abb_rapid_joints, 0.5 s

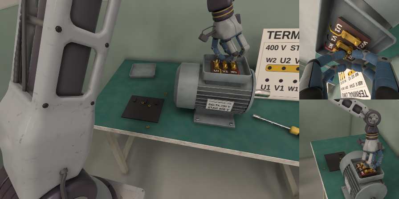R joints 25 28 89 -24 56 -47, 844 -345 235, 0 -37 -93, 83 52 -21, 13, tips 18 -15 131, 18 14 131, -18 14 131, -18 -15 131. Torso joints 305. Base. Camera 275 -214 535, 70 23 -68, 25 -96 -7
MoveAbsJ [25.3,28.1,88.5,-23.8,56.2,-47.0], vmax, fine, tool0;
g_MoveTo 13.0;
Set_thumb [18.1,-14.8,130.8];
Set_index [18.4,14.2,130.8];
Set_middle [-18.4,14.3,130.6];
Set_ring [-18.4,-14.5,130.5];
Set_torso [305.2];
Set_base [0.0,0.0,0.0];

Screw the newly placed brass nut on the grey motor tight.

MoveAbsJ [27.0,24.4,95.3,-19.1,44.0,-74.8], vmax, fine, tool0;
g_MoveTo 13.2;
Set_thumb [18.1,-15.2,130.8];
Set_index [18.4,14.3,130.8];
Set_middle [-18.4,14.5,130.7];
Set_ring [-18.4,-13.7,130.9];
Set_base [0.1,0.0,0.0];
